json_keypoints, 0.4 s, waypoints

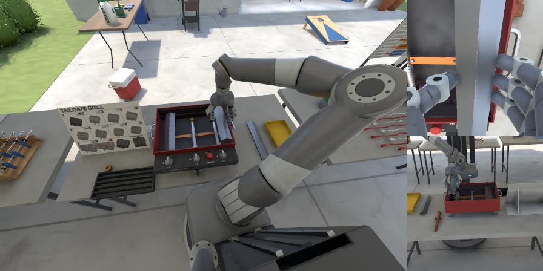R 486 -89 212, -2 -5 -100, -13 -99 5, 50, tips 0 -37 176, 30 36 178, 0 36 178, -30 36 178. Base. Head -15 55. Camera 10 138 774, 55 -15 -82, -26 -97 0
{"arm": {"points": [487.8, -82.5, 332.0, 490.4, -54.0, 210.3, 481.3, -123.7, 214.1], "thumb": [0.0, -37.4, 175.7], "index": [30.3, 36.4, 178.1], "middle": [0.0, 36.4, 178.1], "ring": [-30.3, 36.3, 178.2]}, "base": [0.0, 0.0, 0.000], "head": [-0.263, 0.960]}

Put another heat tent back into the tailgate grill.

{"arm": {"points": [504.9, -58.8, 315.6, 507.4, -39.7, 193.9, 500.1, -94.8, 197.9], "thumb": [0.0, -22.8, 172.5], "index": [30.3, 28.7, 176.8], "middle": [0.0, 28.7, 176.8], "ring": [-30.3, 28.6, 176.9]}, "base": [0.1, 0.0, -0.001], "head": [-0.265, 0.959]}
